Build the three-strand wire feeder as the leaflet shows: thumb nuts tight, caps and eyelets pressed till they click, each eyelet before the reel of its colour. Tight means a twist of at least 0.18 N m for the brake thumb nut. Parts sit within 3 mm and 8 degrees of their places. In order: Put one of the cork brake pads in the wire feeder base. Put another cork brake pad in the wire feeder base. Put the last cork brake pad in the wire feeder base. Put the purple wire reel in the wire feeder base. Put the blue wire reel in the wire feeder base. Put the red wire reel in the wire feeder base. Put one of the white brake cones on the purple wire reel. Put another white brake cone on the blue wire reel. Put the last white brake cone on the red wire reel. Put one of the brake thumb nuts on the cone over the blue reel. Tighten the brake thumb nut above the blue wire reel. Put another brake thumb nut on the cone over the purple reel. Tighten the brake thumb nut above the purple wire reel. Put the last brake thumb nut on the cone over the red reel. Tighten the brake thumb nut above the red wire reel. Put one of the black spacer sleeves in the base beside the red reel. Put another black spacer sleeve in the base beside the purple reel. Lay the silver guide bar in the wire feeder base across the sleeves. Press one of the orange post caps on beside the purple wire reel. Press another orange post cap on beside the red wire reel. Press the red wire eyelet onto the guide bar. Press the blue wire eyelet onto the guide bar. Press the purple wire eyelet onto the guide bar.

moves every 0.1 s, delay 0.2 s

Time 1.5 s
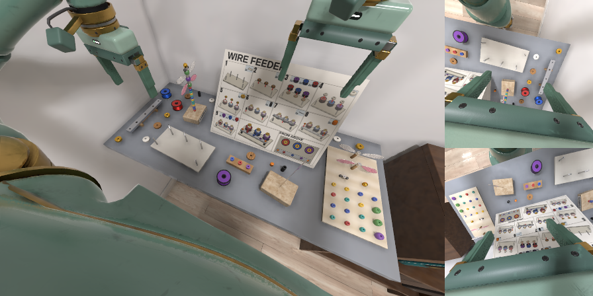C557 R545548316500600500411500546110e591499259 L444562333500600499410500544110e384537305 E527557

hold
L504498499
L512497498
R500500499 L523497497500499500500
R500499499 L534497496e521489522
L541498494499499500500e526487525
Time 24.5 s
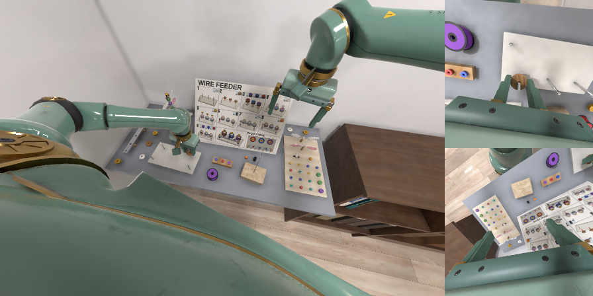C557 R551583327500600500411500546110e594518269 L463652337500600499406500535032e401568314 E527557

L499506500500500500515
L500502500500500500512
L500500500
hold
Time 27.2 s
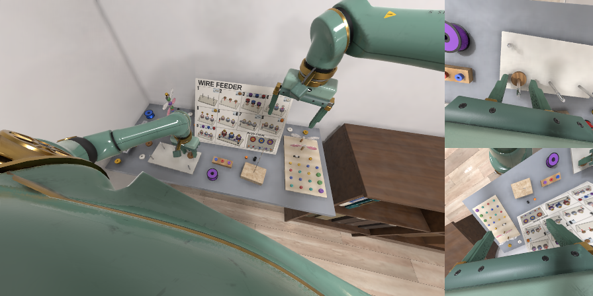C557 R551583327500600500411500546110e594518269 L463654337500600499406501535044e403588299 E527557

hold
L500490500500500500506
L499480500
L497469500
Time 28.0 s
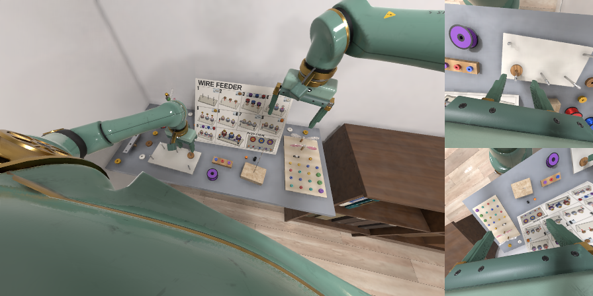C557 R551583327500600500411500546110e594518269 L460641338500600501407500535050e399582301 E527557

L468499510502501499500
L461502516
L457501520
L454502523
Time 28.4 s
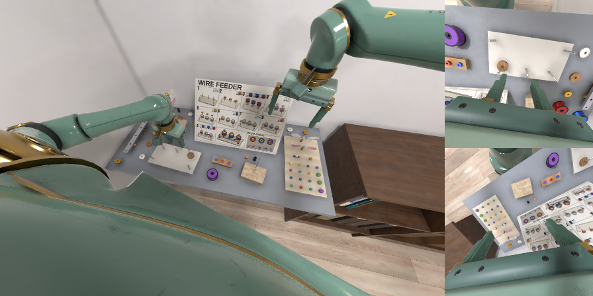C557 R551583327500600500411500546110e594518269 L449637341502600503407501536050e390573299 E527557

L453503524e489482495
L453507522e493490495
L454514519500500501500
L456522513499499501500
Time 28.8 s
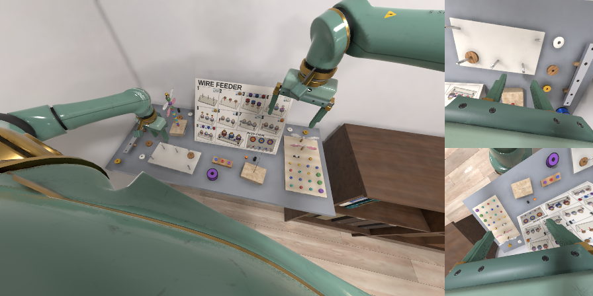C557 R551583327500600500411500546110e594518269 L428639352502600503407501536050e384564297 E527557

L460528507498499501500
L468529502498499501500
L478526500
L488520500500499501500
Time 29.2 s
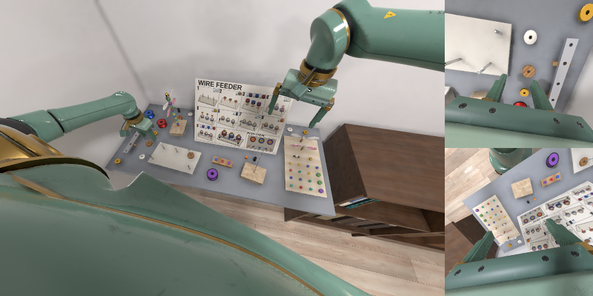C557 R551583327500600500411500546110e595518269 L410649357501600500407501536050e384565295 E527557

L495514499
L499507499500500501500
hold
hold
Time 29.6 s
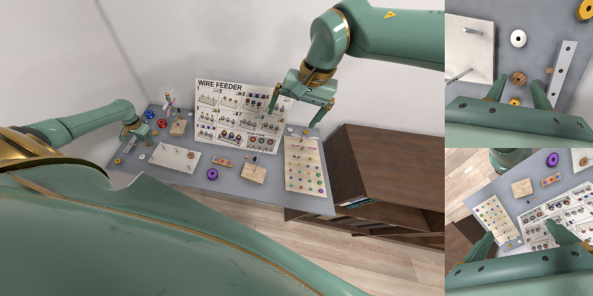C557 R551583327500600500411500546110e594518269 L405657357501600499406501535050e386571294 E527557

L501504500
L501508501
L501508501
L500505500
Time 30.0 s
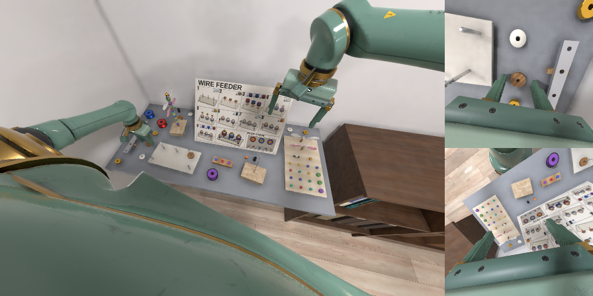C557 R551583327500600500411500546110e594518270 L405658357500600499406500535050e387572294 E527557

L500503499
L501502499
hold
hold
